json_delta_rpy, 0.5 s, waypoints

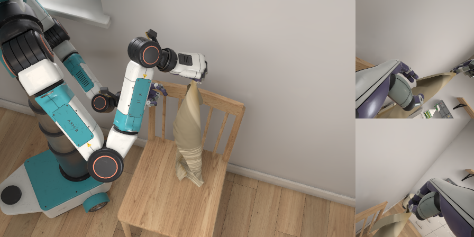R 442 -356 1195, 28 -4 -96, 87 -41 27, 0, tips 16 41 122, 23 49 119, 7 49 123, -8 29 64, -17 31 57. L 355 -263 1003, 41 -86 32, -90 -44 -4, 40, tips 15 -20 122, 23 -74 123, 6 -75 123, -9 -31 78, -18 -32 70. Camera 41 -901 2142, 26 41 -88, 88 -48 3

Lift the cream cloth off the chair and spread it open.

{"right": {"position": {"x": 5.6, "y": 16.6, "z": 3.8}, "rotation": {"roll": 1.3, "pitch": 0.4, "yaw": 1.2}, "thumb": {"thumb_x": 1.2, "thumb_y": 17.2, "thumb_z": -8.9}, "index": {"index_x": -2.1, "index_y": -5.8, "index_z": -2.3}, "middle": {"middle_x": -2.0, "middle_y": -10.5, "middle_z": -5.8}, "ring": {"ring_x": -0.2, "ring_y": 0.2, "ring_z": -1.1}, "little": {"little_x": 0.5, "little_y": 0.0, "little_z": 0.9}}, "left": {"position": {"x": 24.0, "y": 12.2, "z": 4.0}, "rotation": {"roll": 0.4, "pitch": 1.5, "yaw": 3.3}, "thumb": {"thumb_x": 0.1, "thumb_y": 0.2, "thumb_z": 0.0}, "index": {"index_x": 0.0, "index_y": -0.1, "index_z": 0.0}, "middle": {"middle_x": 0.0, "middle_y": -0.1, "middle_z": 0.0}, "ring": {"ring_x": -0.1, "ring_y": -0.2, "ring_z": -0.6}, "little": {"little_x": 0.7, "little_y": -0.2, "little_z": 0.5}}}
